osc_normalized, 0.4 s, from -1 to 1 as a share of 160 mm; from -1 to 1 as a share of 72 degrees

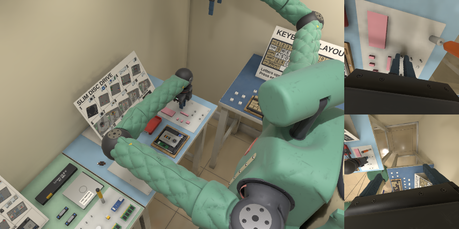R 543 -718 1225, 0 0 -100, 0 -100 0, 110. L 552 -383 825, 0 0 -100, -12 -99 0, 11. Camera 174 535 1978, 27 -57 -78, -90 -44 0

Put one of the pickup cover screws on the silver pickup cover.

[0.000, 0.000, 0.000, 0.000, 0.000, 0.000, -1.00, -0.002, 0.001, -0.003, 0.000, 0.000, 0.000, 0.85]
